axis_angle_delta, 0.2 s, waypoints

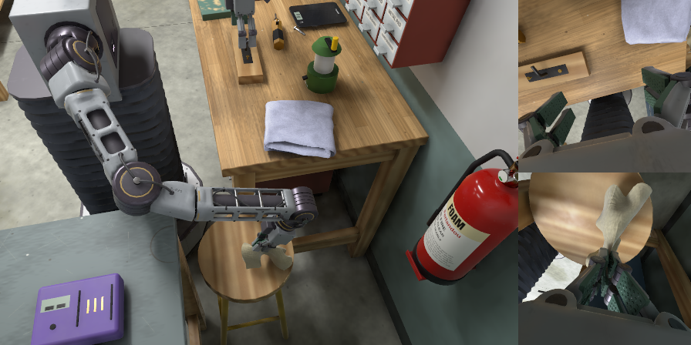R 450 -604 772, -42 6 -90, -9 -100 -2, 2. L 500 -89 1140, 0 0 -100, 0 -100 0, 112. Camera 329 -1106 1798, 13 60 -79, 98 -21 1

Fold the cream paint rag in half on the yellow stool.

right position: -0.6 -1.4 3.0; rotation: -0.10 0.85 0.51 9.0; gripper: 0.5
left rotation: -0.88 -0.47 -0.06 0.1
